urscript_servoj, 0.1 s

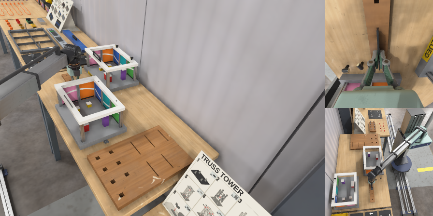R joints 61 90 216 216 0 -89 -50, 482 -780 13, 0 0 -100, -20 -98 0, 3. Torso joints 604. Base. Camera -575 -186 805, 44 -66 -61, -75 -64 15
servoj([1.0654, 1.5628, 0.216, 0.216, 0.0024, -1.5613, -0.8665])
rq_move(248)
set_torso([0.604])
set_base([0.000, 0.000, 0.0000])

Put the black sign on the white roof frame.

servoj([1.0654, 1.5685, 0.216, 0.216, 0.0024, -1.5670, -0.8666])
rq_move(255)
set_base([0.000, 0.000, 0.0001])
